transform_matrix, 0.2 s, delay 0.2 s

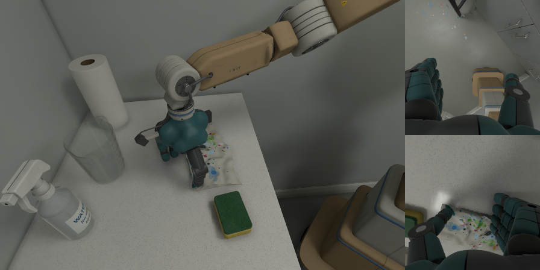R 521 -615 27, 3 -2 -100, -32 -95 1, 98, tips 0 -64 180, 43 60 183, 14 60 183, -14 60 183, -43 60 183. L 653 241 88, 0 0 -100, 0 -100 0, 156, tips 0 97 180, 43 -93 183, 14 -93 183, -14 -93 183, -43 -93 183. Camera 766 -301 516, -51 -51 -70, -66 75 -6
right matrix: 0.946 -0.322 0.032 0.521 -0.321 -0.947 -0.020 -0.615 0.036 0.009 -0.999 0.027; gripper: 0.098; thumb: 0.000 -0.064 0.180; index: 0.043 0.060 0.183; middle: 0.014 0.060 0.183; ring: -0.014 0.060 0.183; little: -0.043 0.060 0.183
left matrix: 1.000 0.000 -0.002 0.653 0.000 -1.000 0.003 0.241 -0.002 -0.003 -1.000 0.088; gripper: 0.156; thumb: 0.000 0.097 0.180; index: 0.043 -0.093 0.183; middle: 0.014 -0.093 0.183; ring: -0.014 -0.093 0.183; little: -0.043 -0.093 0.183

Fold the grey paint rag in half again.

right matrix: 0.946 -0.322 0.031 0.521 -0.322 -0.946 -0.028 -0.615 0.038 0.016 -0.999 0.039; gripper: 0.107; thumb: 0.000 -0.068 0.180; index: 0.043 0.065 0.183; middle: 0.014 0.065 0.183; ring: -0.014 0.065 0.183; little: -0.043 0.065 0.183
left matrix: 1.000 0.000 -0.003 0.654 0.000 -1.000 0.003 0.241 -0.003 -0.003 -1.000 0.088
